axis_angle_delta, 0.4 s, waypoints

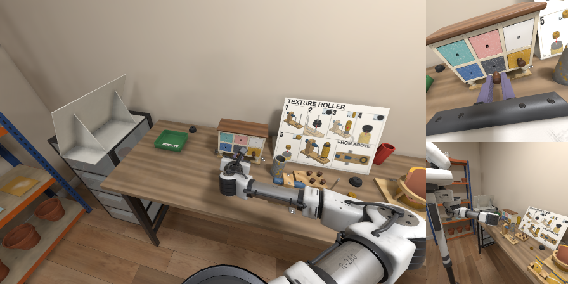R 783 -12 88, 92 -12 -37, -14 -99 -1, 18. Base. Camera 254 14 615, 75 12 -65, 16 -99 0

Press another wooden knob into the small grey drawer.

position: 1.9 0.0 -1.0; rotation: -0.41 -0.91 0.02 3.1; gripper: 0.0
base: 0.1 0.0 0.0
